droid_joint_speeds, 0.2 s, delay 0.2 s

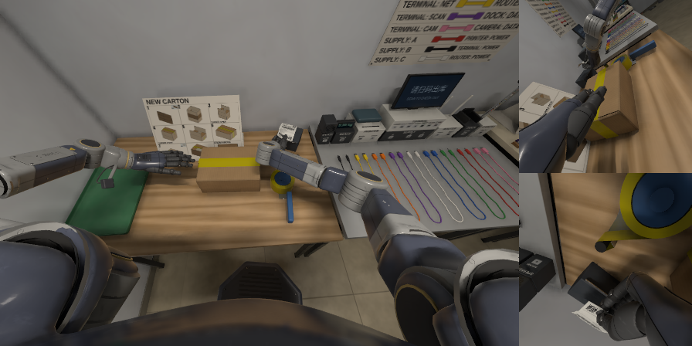R joints 4 56 -83 57 2 -70 -89, 679 -76 918, 95 -33 1, 1 -1 -100, 0, tips 15 43 123, 21 52 126, 1 52 124, -12 47 122, -28 49 109. L joints 73 93 -129 73 -14 54 72, 445 373 916, 7 -16 -98, -43 89 -17, 29, tips 56 -104 74, 27 -143 97, 4 -153 102, -18 -145 98, -40 -123 85. Torso joints 631. Base. Head 3 56. Camera 105 7 1480, 55 3 -83, 6 -100 0

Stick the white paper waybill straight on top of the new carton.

[0.52, -0.07, -0.51, 0.44, -0.86, 0.63, 0.19, 1.00, 0.000, 0.000, 0.000, 0.000, 0.000, 0.000, 0.000, 0.000, 0.000, 0.000, 0.000, 0.000, 0.000, 0.000, 0.000, 0.00, 0.00, 0.00, -0.01, 0.00, 0.01, 0.00, 0.69, 0.004, 0.005, 0.000, 0.000, 0.000, 0.000, 0.000, 0.000, 0.000, 0.000, 0.000, 0.000, 0.000, 0.000, 0.000, 0.000, 0.000, 0.000, 0.00, 0.00, 0.00]
